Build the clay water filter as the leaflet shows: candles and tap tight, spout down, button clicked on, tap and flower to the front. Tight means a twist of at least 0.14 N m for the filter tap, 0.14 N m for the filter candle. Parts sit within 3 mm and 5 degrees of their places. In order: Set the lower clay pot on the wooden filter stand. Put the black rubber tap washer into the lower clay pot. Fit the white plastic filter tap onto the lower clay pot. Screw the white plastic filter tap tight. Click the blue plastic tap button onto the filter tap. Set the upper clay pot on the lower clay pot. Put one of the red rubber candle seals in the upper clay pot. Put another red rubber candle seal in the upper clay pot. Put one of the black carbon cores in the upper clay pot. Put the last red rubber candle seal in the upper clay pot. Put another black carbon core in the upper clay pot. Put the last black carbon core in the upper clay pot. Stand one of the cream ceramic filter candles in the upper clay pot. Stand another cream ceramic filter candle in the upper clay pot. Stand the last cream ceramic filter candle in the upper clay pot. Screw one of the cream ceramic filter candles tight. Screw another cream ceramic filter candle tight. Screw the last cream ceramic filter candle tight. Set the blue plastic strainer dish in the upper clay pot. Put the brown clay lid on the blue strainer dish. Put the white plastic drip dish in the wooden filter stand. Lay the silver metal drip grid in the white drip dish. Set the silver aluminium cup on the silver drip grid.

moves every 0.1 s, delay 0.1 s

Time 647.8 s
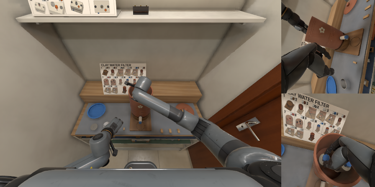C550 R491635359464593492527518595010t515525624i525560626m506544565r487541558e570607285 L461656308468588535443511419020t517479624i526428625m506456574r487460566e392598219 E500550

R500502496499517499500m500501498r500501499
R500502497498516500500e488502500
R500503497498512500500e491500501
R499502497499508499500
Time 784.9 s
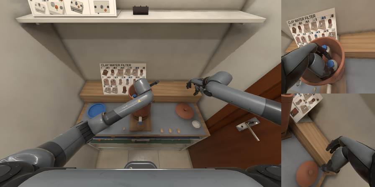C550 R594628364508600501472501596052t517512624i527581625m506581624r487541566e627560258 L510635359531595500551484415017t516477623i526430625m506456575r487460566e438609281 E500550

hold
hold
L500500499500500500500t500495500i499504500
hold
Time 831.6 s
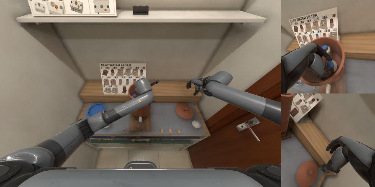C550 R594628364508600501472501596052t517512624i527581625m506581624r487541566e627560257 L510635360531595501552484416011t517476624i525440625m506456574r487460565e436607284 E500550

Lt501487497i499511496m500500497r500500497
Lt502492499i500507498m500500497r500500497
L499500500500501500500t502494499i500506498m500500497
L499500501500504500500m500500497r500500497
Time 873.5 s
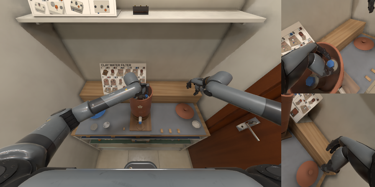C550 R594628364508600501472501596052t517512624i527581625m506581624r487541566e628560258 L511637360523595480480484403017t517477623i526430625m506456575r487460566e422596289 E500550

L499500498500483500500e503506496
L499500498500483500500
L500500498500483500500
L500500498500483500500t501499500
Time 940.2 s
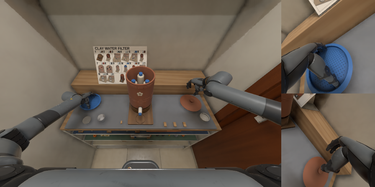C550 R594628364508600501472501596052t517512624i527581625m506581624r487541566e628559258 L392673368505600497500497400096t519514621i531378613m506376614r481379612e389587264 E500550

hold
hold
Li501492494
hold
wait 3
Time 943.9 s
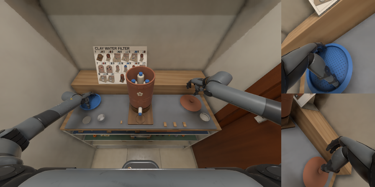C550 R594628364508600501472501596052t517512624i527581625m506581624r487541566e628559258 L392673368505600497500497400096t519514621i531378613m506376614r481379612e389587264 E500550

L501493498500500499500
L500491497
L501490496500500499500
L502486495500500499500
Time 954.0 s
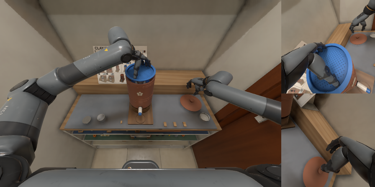C550 R594627364508600501472501596052t517512624i527581625m506581624r487541566e628559258 L502585361505600492443497418096t519514621i531378612m506377614r481379612e410563300 E500550

Li501493496
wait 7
L500501500500500501500
L500503500500500502500
L501505500i501493496
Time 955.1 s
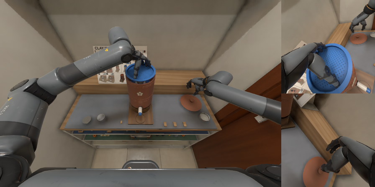C550 R594627364508600501472501596052t517512624i527581625m506581624r487541566e628559258 L502586361504600492443496418096t519514621i531378613m506376614r481379612e410563300 E500550

L501506500
L500506499
L499506499
L499505500
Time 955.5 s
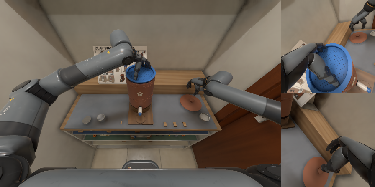C550 R594627364508600501472501596052t517512624i527581625m506581624r487541566e628559258 L502589361504600492443496418096t519514621i531378613m506377614r481379612e410565300 E500550

L500504500
L500504500
L500504500
L500503500
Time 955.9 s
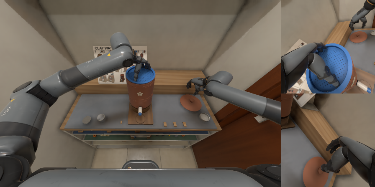C550 R594627364508600501472501596052t517512624i527581625m506581624r487541566e628559258 L502591361504600492443496418096t519514621i531378613m506377614r481379612e410566300 E500550

L500502499
Li501493495
L499501499
L500501500
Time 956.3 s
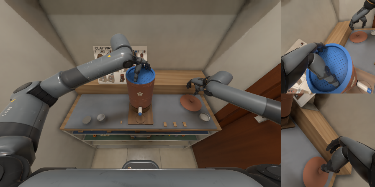C550 R594627364508600501472501596052t517512624i527581625m506581624r487541566e628559258 L502591361504600493443496418096t519514621i531377613m506377614r481379612e410566299 E500550

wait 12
Li501494496
hold
hold
hold
hold
hold
Li501494497
hold
hold
hold
hold
hold
hold
hold
Li501494496
hold
hold
hold
hold
hold
hold
hold
hold
hold
Li501494496
hold
hold
Li501494496
hold
hold
hold
L500500501501500500500t505535477i500499500m500504503r497475480
L501499502502500499500t505531479i500503503m500508505r498478485
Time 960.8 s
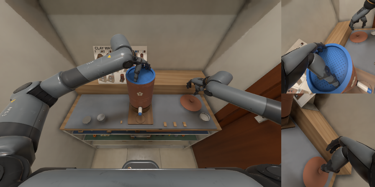C550 R594627364508600501472501596052t517512624i527581625m506581624r487541566e628559258 L502591361504600493443497418096t519514621i531378613m506377614r481379612e410566299 E500550

L502498503502500498500t505529481i499504504r498479486
L502497503502501498500t502515492i500501501m500503502r499486492
L501497502t500503498i499506503m500505503r500500501
L500496501501500500500t499500499i499507504m500507504r501505504
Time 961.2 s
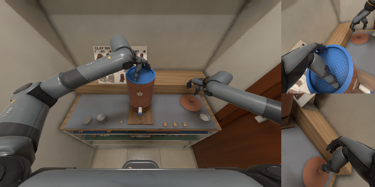C550 R594627364508600501472501596052t517512624i527581625m506581624r487541566e628559258 L503590362506600496443500418096t518518620i530382617m506383619r481382614e410567299 E500550

L501495501t499498500i499510506m500505503r501511507
L501494500t499494503i499504503m500505503r501506504
L500492500i499506503m500504503r501507503
L499490500i499506503m500503502
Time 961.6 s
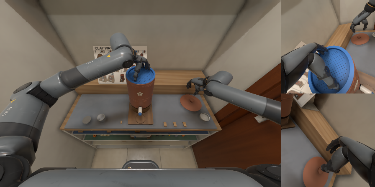C550 R594627364508600501472501596052t517512624i527581625m506581624r487541566e628559258 L503588363506600497443501418096t517516621i529391622m506390623r482390620e410565300 E500550

L497487499t500491502i499510504m500507502
L495485498t500499500i500501500m500501500
L493485497i500498499
L492486497
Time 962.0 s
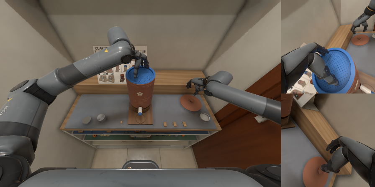C550 R594627364508600501472501596052t517512624i527581625m506581624r487541566e628559258 L502582362506600497443501418096t517510622i529398625m506394625r482394621e409563299 E500550

L494492498
hold
L500500500
hold
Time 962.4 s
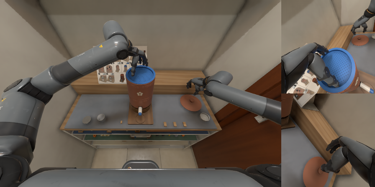C550 R594627364508600501472501596052t517512624i527581625m506581624r487541566e628559258 L500579362506600497443501418096t517513622i529394623m506393624r482394621e408562299 E500550

hold
hold
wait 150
R501501500t500498500i500502500m500502500 L496500499500499500500
R502503500500500501500 L491499498501498501500
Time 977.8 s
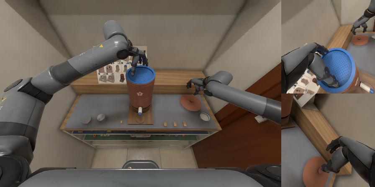C550 R594627364508600501472501596052t517512624i527581625m506581624r487541566e628559258 L500579362506600497443501418096t517513622i529394623m506393624r482394621e408562299 E500550

R503505501499501501500i500502500 L484499496502497503500
R505507502 L478500494503496504500e484494489
R507509502500501501500 L471501493504495505500
R508511502500502502500 L464501492505494506500
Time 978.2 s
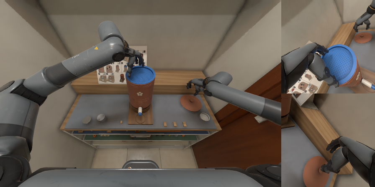C550 R596631365507600500473502596055t517511624i527583625m506583624r487541566e627561258 L492580360502600501447501415096t517513622i529394623m506393624r482394621e401561294 E500550

R508512503 L461503491505493507500
R508512504500502501500 L459505491505493508500
R509512504500502501500 L458509492504493508500
R510512503500502501500 L458512494504493509500
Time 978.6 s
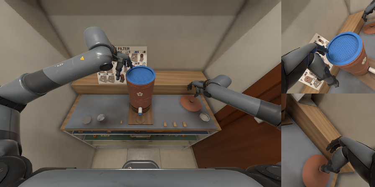C550 R600636367504600500476501597055t517511624i527583625m506583624r487541566e626564259 L474582356490599508456503410096t517513622i529394623m506393624r482394621e390559283 E500550

R510512503500502501500 L458515494505493509500
R509512503500502501500 L458517494505493509500
R508512503500501501500 L458519495504493509500
R509512503500501501500 L458520496504493509500e486490474
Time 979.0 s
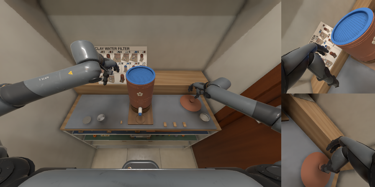C550 R604642368503600499478501598055t517511624i527583625m506583624r487541566e625567261 L455589354476596514466505406096t517513622i529394623m506393624r482394621e382557270 E500550

R509511503500502501500 L460522495505495510500
R508511502500502501500 L463525493505496510500
R508510502500502501500 L466528491504498510500
R507510502500501501500 L468531489504499510500
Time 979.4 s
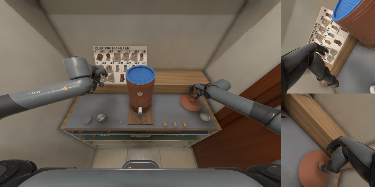C550 R608646369501600499481501598055t517511624i527583625m506583624r487541566e624570262 L437599351461590518472507404096t517513622i529394623m506393624r482394621e377553259 E500550

R506510502500501501500 L469533489505501510500
R506510502500501501500 L470534489504502510500
R506509502500501501500 L471534488504501510500
R506508502500501501500 L473534488505501510500
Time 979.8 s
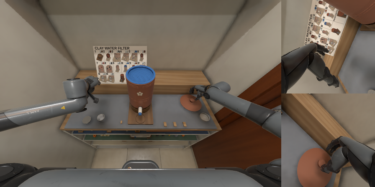C550 R611651370499600499482501598055t517511624i527583625m506583624r487541566e623572263 L423613346448582524470509405096t517513622i529394623m506393624r482394621e375552250 E500550

R506508502500501501500 L475533488505502510500
R505508502 L476531487504503510500
R503508501 L479530487504504510500
R502507500 L481530487505505509500
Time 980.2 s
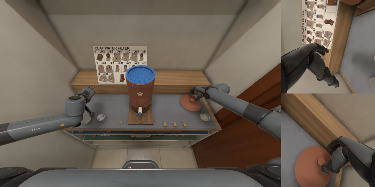C550 R613654371498600498483501599055t517511624i527583625m506583624r487541566e622574264 L411627341437571532465510407096t517513622i529394623m506393624r482394621e375555245 E500550

R502506500500501500500 L483529486505505509500
R501506500 L484528486505505509500e500509494
R500506500 L484527487505506508500
R500506500 L485525488505506508500
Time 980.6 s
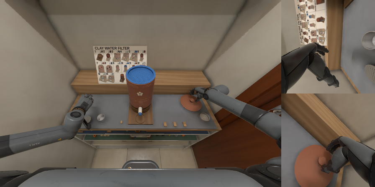C550 R613657371498600498484501599055t517511624i527583625m506583624r487541566e621576265 L404640335431559542456512411096t517513622i529394623m506393624r482394621e375560241 E500550

R501505499 L487522489504504507500
R501503499 L490518491503503505500
R501502500 L493512494502503504500
R500502500 L496507497
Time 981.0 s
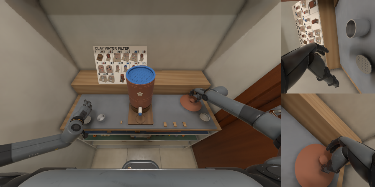C550 R614659371498600498484501599055t517511624i527583625m506583624r487541566e621577265 L398649331429550550449512415096t517513622i529394623m506393624r482394621e375564239 E500550

L498503498500500501500
hold
L500500500
hold
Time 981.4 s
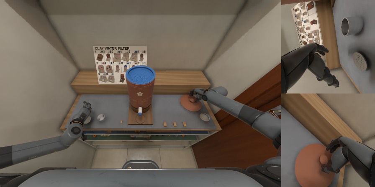C550 R613660371498600498484501599055t517511624i527583625m506583624r487541566e621577265 L398650330429548551448512415096t517513622i529394623m506393624r482394621e375564239 E500550

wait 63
R501503500
R501506500
R500508500
R500509501
